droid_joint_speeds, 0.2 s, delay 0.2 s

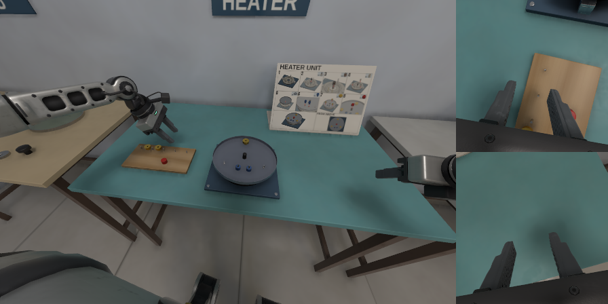R joints 57 77 -55 128 -119 72 47, 450 -300 955, 57 4 -82, 7 -100 0, 45. L joints 84 72 -91 90 -77 62 -67, 498 360 900, 28 -33 -90, -95 -20 -23, 43. Torso joints 378. Base. Head 17 44. Camera 118 24 1255, 69 21 -70, 29 -96 0

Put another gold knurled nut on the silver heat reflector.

[0.00, 0.00, 0.00, -0.01, 0.00, -0.01, 0.00, 0.58, -0.30, 0.20, 0.03, -0.44, 0.71, -0.14, -0.05, 0.61, 0.000, 0.000, 0.000, 0.00, 0.00, 0.00]
